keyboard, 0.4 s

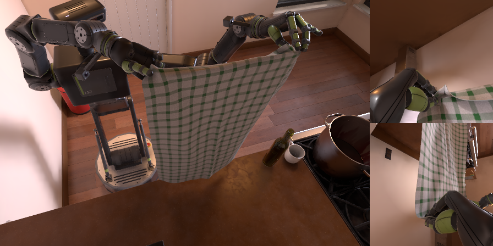R -62 352 380, 51 -43 -75, 71 70 7, 0, tips 14 38 125, 21 49 125, 4 48 126, -13 47 122, -27 48 109. L 296 351 493, 29 20 -93, -39 92 8, 0, tips 15 -36 125, 22 -51 126, 3 -52 126, -12 -47 122, -27 -90 109. Camera 1946, 3 81 58, 100 -3 0

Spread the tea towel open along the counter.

R> a1 w1 L> a1 s1
